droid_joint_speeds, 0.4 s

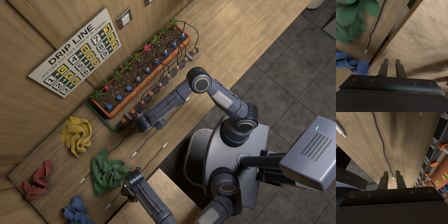R joints -3 55 32 79 -51 99 -5, 465 -117 99, -28 -41 -87, 82 -57 0, 21. L joints 22 37 35 94 -70 84 -52, 494 331 124, -1 50 -87, -100 -1 0, 21. Torso joints 505. Base. Camera 382 104 1307, 5 -20 -98, -97 -26 0

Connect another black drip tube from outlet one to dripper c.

[0.00, 0.00, 0.00, 0.00, 0.00, 0.00, 0.00, 0.81, 0.00, 0.00, 0.00, 0.00, 0.00, 0.00, 0.00, 0.81, 0.000, 0.005, 0.048, 0.197]
